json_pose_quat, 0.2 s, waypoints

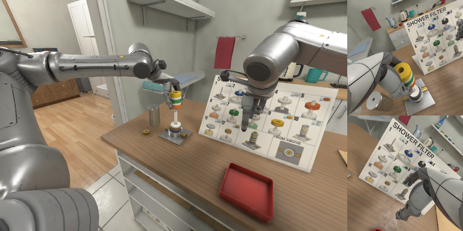R 608 87 1044, 0 0 -100, 100 0 0, 86, tips 10 1 134, 26 102 136, 6 105 135, -11 44 71. L 577 366 1049, 0 -28 -96, -100 0 0, 40, tips 14 -21 134, 25 -77 136, 6 -77 135, -11 -47 60. Head 35 28. Camera 129 55 1282, 72 51 -47, 58 -81 0
{"right": {"position": [0.608, 0.087, 1.044], "rotation": [0.000, -0.707, -0.707, 0.001], "gripper": 0.086, "thumb": [0.010, 0.001, 0.134], "index": [0.026, 0.102, 0.136], "middle": [0.006, 0.105, 0.135], "ring": [-0.011, 0.044, 0.071]}, "left": {"position": [0.577, 0.366, 1.049], "rotation": [0.098, 0.701, -0.700, 0.100], "gripper": 0.040, "thumb": [0.014, -0.021, 0.134], "index": [0.025, -0.077, 0.136], "middle": [0.006, -0.077, 0.135], "ring": [-0.011, -0.047, 0.060]}, "head": [0.619, 0.489]}

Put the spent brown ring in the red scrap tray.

{"right": {"position": [0.607, 0.093, 1.046], "gripper": 0.077, "thumb": [0.011, 0.004, 0.134], "index": [0.026, 0.097, 0.135], "middle": [0.007, 0.101, 0.135]}, "left": {"position": [0.578, 0.368, 1.071], "rotation": [0.096, 0.702, -0.699, 0.094], "gripper": 0.025, "thumb": [0.014, -0.042, 0.129], "index": [0.025, -0.067, 0.133], "middle": [0.006, -0.066, 0.132], "ring": [-0.011, -0.046, 0.060]}}
